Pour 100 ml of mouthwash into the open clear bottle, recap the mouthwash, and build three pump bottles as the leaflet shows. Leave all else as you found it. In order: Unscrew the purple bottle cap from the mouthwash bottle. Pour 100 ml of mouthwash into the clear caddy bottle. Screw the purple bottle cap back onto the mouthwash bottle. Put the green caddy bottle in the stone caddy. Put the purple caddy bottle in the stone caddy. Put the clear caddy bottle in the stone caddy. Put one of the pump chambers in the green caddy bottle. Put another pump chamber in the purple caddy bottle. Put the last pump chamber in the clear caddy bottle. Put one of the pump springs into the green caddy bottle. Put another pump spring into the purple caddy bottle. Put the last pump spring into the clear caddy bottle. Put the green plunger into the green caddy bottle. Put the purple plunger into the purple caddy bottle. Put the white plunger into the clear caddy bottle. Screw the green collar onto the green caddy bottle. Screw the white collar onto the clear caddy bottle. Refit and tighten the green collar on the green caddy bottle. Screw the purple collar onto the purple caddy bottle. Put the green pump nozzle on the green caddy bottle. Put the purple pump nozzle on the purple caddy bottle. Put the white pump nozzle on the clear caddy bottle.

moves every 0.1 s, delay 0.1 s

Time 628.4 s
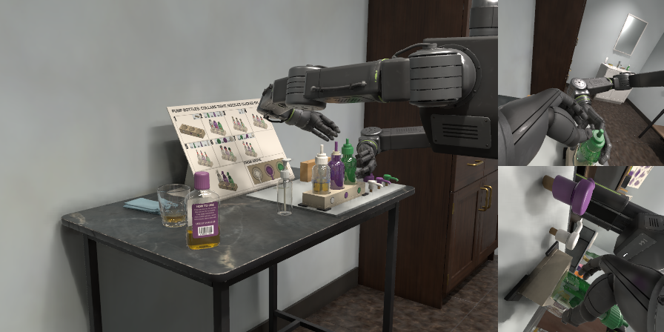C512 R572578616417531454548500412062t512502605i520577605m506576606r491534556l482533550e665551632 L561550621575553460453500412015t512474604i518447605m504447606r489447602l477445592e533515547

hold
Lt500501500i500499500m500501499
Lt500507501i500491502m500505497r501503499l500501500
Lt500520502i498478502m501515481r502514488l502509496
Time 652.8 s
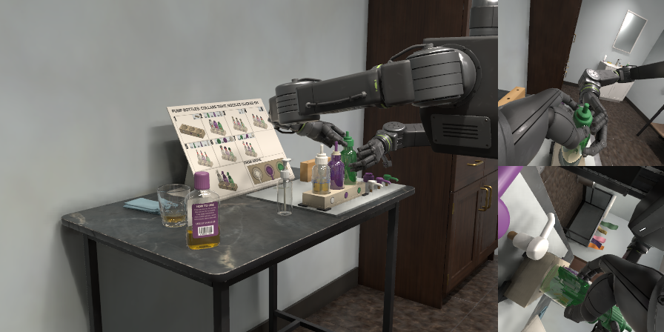C512 R572573615406532490510499401042t512508604i519563605m506563605r492536549l481534544e682549628 L569557615574553460453499412010t511470602i513432603m505463553r491464547l482465542e527523539

R500499497t504547483i499478494m498482494
Rt503539489i499483496m498486496r499501498l500501499
Rt502531493i498487497m499490497
Rt501522497i499492499m500494499
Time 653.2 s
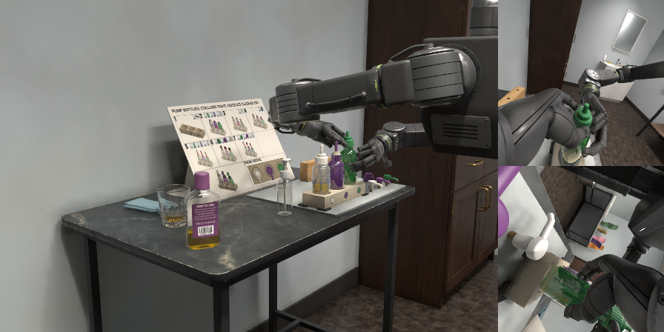C512 R572573615406533490510499401043t512508605i520563605m506563605r491536547l482535543e682549628 L568557615575553460453499412010t511470602i512432603m505463553r491464547l482465542e527523539

Rt500517498i500494499m500497499
Rt500514499i500495500m500498500
Rt500512499i500496500m500499500
Rt501519498i499494499m500497499r500499501l501499501
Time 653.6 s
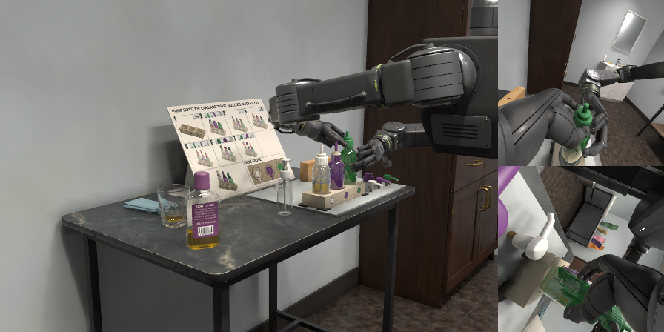C512 R572573615406532490510499401045t512506605i520564606m506564606r491537547l481535543e682549628 L568557615575553460453499412010t511470602i512432603m505463553r491464547l482465542e527523539

Rt502531494i499488498m499491498r500499502l501499502
Rt504547484i498480494m499482494
Rt507557472i497473490m499476490
Rt506554476i497474492m499478492r500500499l500501499
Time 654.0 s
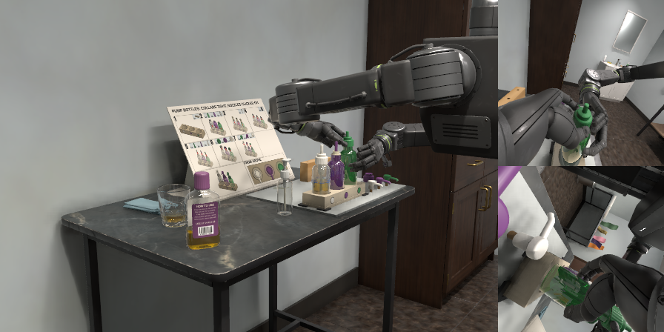C512 R572573615406533490510499401042t512508605i520563605m506563605r491536549l482534544e682549628 L568558615575553460453499412010t511470602i512432603m505463553r491464547l482465542e527523539

Rt505548481i498477493m499481493
Rt503541487i499481495m498485495r500501498
Rt502533492i499485497m499489497l500500499
Rt501525495i499490498m499493498
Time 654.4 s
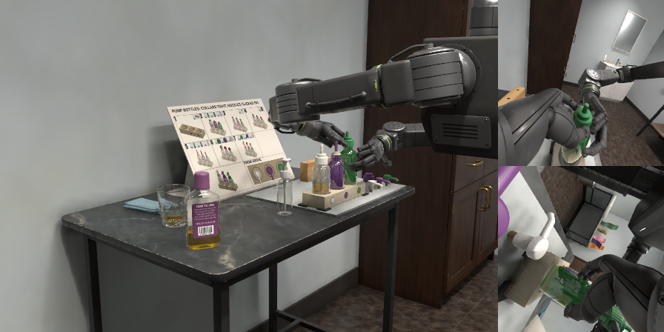C512 R572573615406532490510499401043t512508605i520563606m505563605r491536547l482535543e682549628 L568557615575553460453499412010t511470602i512432603m505463553r491464547l482465542e527523539

Rt500518498i500494499m500496499
Rt500514499i500495499m500498500
Rt500512499i500495499m500498500
Rt500514499l501500501
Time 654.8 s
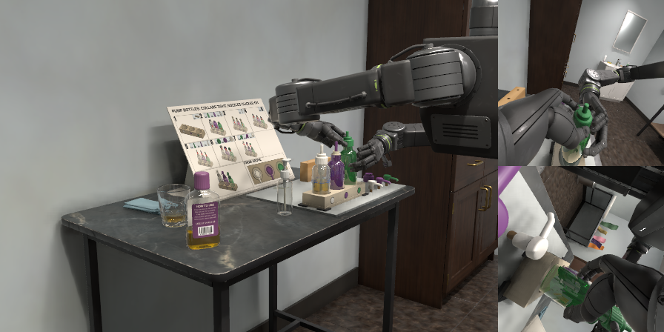C512 R572573615406532490510499401045t512506604i520564605m506564606r491536547l481535543e682549628 L568557615575553460453499412010t511470602i512432603m505463553r491464547l482465542e527523539

Rt501524497i499492499m500495499r500499501
Rt502537491i498485497m500488496r500499502l501499502
Rt505552479i497477493m499479492
Rt506555475i497474492m499477491r500500499l500501500
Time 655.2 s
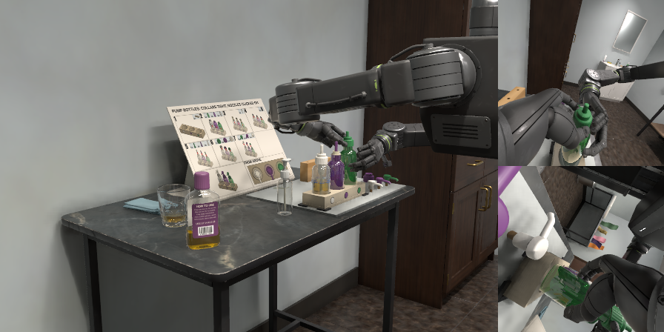C512 R572573615406532490510499401043t512508604i519563605m506563605r491535549l482534544e682549628 L569558615575553460453499412010t511470602i512432603m505463553r491464547l482465542e527523539

Rt506552477i498475492m499479492l500501499
Rt504546483i499478494m499482494
Rt503540487i499481495m498485495r500501499l500500499
Rt502532492i499486497m499489497
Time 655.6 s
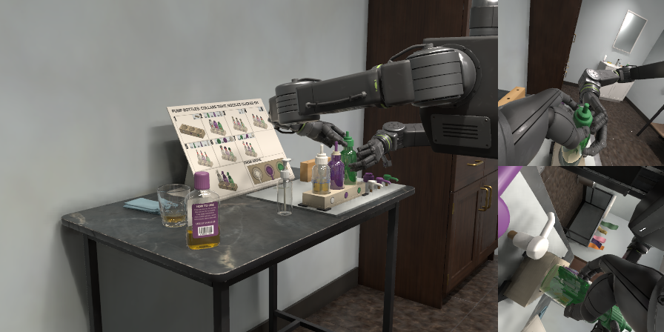C512 R572573615406532490510499401043t512508605i520563605m506563605r491536547l482535543e682549628 L569557615575553460453499412010t511470602i512432603m505463553r491464547l482465542e527523539

Rt501527495i499489498m499492498
Rt501520497i500492499m500495499
Rt500516498i500494499m500497499
Rt500513499i500495500m500498500
